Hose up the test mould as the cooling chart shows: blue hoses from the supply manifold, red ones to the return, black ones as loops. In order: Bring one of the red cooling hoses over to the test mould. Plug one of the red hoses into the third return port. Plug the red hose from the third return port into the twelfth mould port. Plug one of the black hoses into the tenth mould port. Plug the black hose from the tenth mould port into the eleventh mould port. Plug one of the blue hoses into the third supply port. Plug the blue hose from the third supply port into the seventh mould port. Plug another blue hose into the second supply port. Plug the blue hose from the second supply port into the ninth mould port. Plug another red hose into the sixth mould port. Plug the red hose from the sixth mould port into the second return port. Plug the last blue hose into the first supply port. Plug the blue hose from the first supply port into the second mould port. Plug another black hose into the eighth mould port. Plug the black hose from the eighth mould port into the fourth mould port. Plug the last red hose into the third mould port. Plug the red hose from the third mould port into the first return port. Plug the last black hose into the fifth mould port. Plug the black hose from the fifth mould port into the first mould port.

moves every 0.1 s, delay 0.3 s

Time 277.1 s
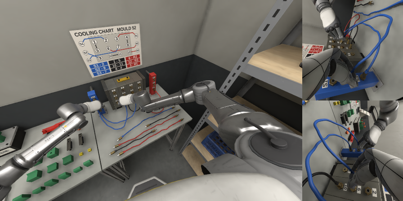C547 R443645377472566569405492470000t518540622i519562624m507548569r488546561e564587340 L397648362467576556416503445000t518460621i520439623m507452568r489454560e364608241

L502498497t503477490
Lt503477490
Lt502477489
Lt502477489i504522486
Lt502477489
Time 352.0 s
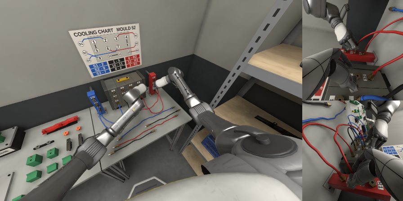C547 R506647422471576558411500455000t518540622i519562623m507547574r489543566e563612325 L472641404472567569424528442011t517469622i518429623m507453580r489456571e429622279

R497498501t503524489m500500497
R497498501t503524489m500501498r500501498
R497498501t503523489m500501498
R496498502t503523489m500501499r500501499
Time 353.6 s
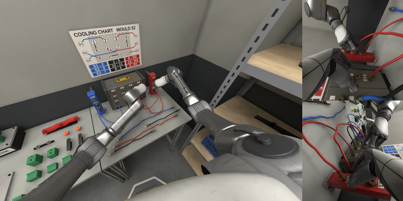C547 R505647424471577557411500455000t518540621i519561622m507549568r489547560e560611327 L472641404472567569424528442011t517469622i518429623m507453580r489456571e428622279

Rt502524490
Rt502524490
R497497502t502524490
Rt502524490
R498497501t503524490
R498497500t502524490
R499497499t503524490
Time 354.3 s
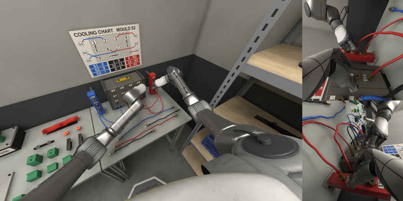C547 R505647424471577557411500455000t518540622i519561622m507549568r489547560e560611327 L472641404472567569424528442011t517469622i518429623m507453580r489456571e428622279

R499497498t503524489
R500498497t503524489
R500498496t503524489
R500498496t502523490i504480488
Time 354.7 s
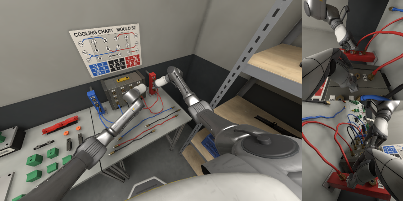C547 R505647423471577557411500455000t518540622i519561623m507549568r489547560e561611326 L472642404472567569424528442011t517469622i518429623m507453580r489456571e428622279

R500498496t502523490
Rt503524489i505479487
Rt503524489i504478487
Rt503524488
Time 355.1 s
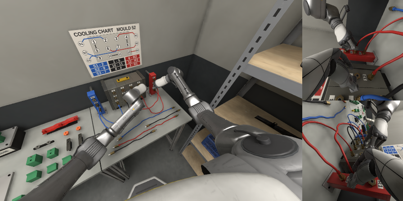C547 R505646423471576558411500455000t518540622i519561623m507549568r489547560e562612325 L472642403472567569424528442011t517469622i518429623m507453580r489456571e429622278

Rt503524488
Rt503524488
Rt503524488
Rt503524488
R500498497t502519491i503483489m500499502r500499502
Rt500506496i501495496m500499506r500497506
Rt499494500i499506500m500497509r500498507
Rt499491500i498509500m500499509r500499506
Rt499491500i498509501m499500507r500499506
Rt499495500i499505501
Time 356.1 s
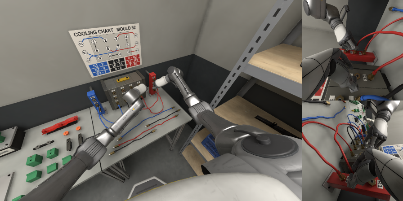C547 R505646423471576558411499455000t518540622i520562623m507547572r489545564e562612325 L472642403472567569424528442011t517469622i518429623m507453580r489456571e429622278

R499499499t500499500i499500500
Ri500499500
hold
hold
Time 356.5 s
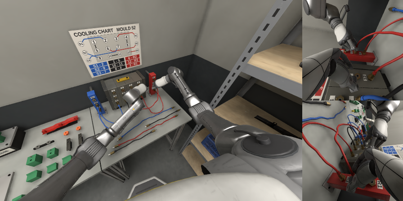C547 R506646423471576558411500455012t516531622i518571624m506547580r489543571e562612326 L472641404472567569424528442011t517469622i518429623m507453580r489456571e429622279

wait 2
R500491496500501500500 L495496490499498500500
R502483494500502500500 L490493481497495500500t500496499i500503499m500500499r500500499
R504478490500504500500 L485489471495493501500t500499500i500501500m500499500r500501500e482504493
R505479488500507500500 L482487465493491501500t500497499i500502499e471498496
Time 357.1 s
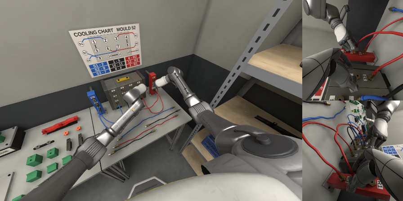C547 R505646423471576558411500455011t517531622i518570624m506547580r489543572e562612326 L472641404472567569424528442011t517469622i518429623m507453580r489456571e429622279

R506486488500511500500 L480486463493490501500t500501501i500500501m500500501r500500501e465494499
R508493488500514500500 L480488463493489500500e467491500
R509499488500516500500 L482492464493488500500e470490501
R510499488501516500500 L484496465493487499500t500501500e481496497
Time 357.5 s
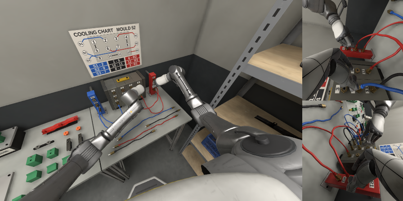C547 R507639420474576559408500461011t517531622i518570624m506547580r489543572e566614323 L467638393466571562429524434009t517467622i518431623m507453580r489457571e421624275

R509500487501516500500 L485501465494485498500
R509499487501517500500 L486505465495484498500e502512487
R508499486500517500500 L488507466496484497500e498507490
R508499487501516500500 L488507466496483497500e497505491
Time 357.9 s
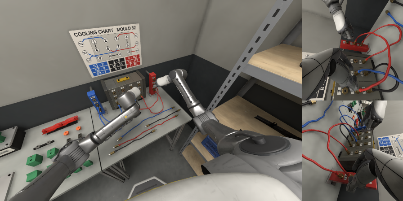C547 R511638416487577563402500481011t517531622i518570624m506547580r489543572e569622315 L460635378458576549441518422009t517467623i518431624m507453580r489456572e410622273

R508501487501516500500 L488508466496483497500
R509504487500517500500 L488508465496483497500
R510505486500517500500 L488508465496483497500
R511506485501517500500 L488507466497483498500
